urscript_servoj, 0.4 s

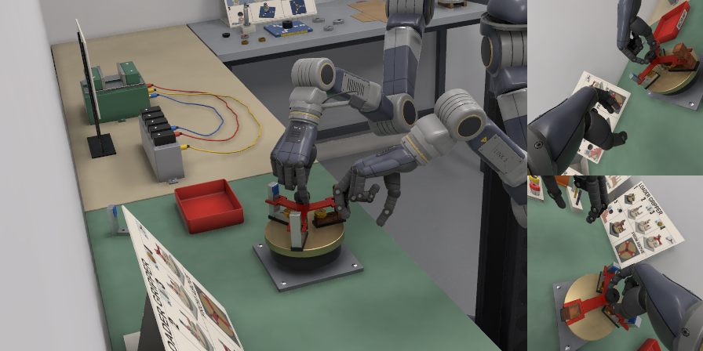R joints -51 53 22 71 -9 -85 -16, 515 171 1007, 0 0 -100, 70 71 0, 7, tips 3 31 124, 28 62 125, 6 44 71, -9 40 64, -21 40 57. L joints 75 37 -43 112 56 -86 -38, 469 360 1043, 33 13 -94, -83 51 -22, 46, tips 15 -16 124, 24 -77 125, 6 -77 125, -10 -40 66, -22 -39 60. Torso joints 622. Base. Camera 921 1373 1673, -24 -87 -44, -95 30 -8
servoj([-0.8861, 0.9257, 0.3810, 1.2399, -0.1560, -1.4817, -0.2790]) # right
rq_move(235) # right
set_thumb([0.003, 0.031, 0.124]) # right
set_index([0.028, 0.062, 0.125]) # right
set_middle([0.006, 0.044, 0.071]) # right
set_ring([-0.009, 0.040, 0.064]) # right
set_little([-0.021, 0.040, 0.057]) # right
servoj([1.3015, 0.6466, -0.7574, 1.9563, 0.9729, -1.4980, -0.6694]) # left
rq_move(134) # left
set_thumb([0.015, -0.016, 0.124]) # left
set_index([0.024, -0.077, 0.125]) # left
set_middle([0.006, -0.077, 0.125]) # left
set_ring([-0.010, -0.040, 0.066]) # left
set_little([-0.022, -0.039, 0.060]) # left
set_torso([0.622])
set_base([0.000, 0.000, 0.0000])

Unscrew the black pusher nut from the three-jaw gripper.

servoj([-0.8848, 0.9263, 0.3817, 1.2364, -0.1552, -1.4781, -0.2808]) # right
rq_move(236) # right
set_thumb([-0.004, 0.031, 0.124]) # right
set_index([0.034, 0.064, 0.125]) # right
set_ring([-0.009, 0.040, 0.065]) # right
servoj([1.3008, 0.6473, -0.7574, 1.9547, 0.9729, -1.4975, -0.6695]) # left
rq_move(133) # left
set_middle([0.006, -0.076, 0.125]) # left
set_ring([-0.010, -0.041, 0.066]) # left
set_little([-0.021, -0.039, 0.059]) # left
